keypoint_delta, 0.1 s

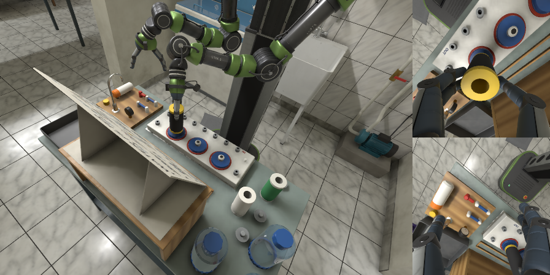R -207 548 880, 0 100 0, 99 0 12, 126, tips 0 -75 145, 12 74 146, -12 74 146. L -51 575 623, 0 100 0, 7 0 -100, 50, tips 0 34 145, 12 -33 147, -12 -34 147. Base. Camera 750, 9 76 65, 99 -12 0

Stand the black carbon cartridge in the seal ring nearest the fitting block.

Rt500500500i500500500m500500500 L500510500498500515500500485t500477494i500520495m500520495 B500500500
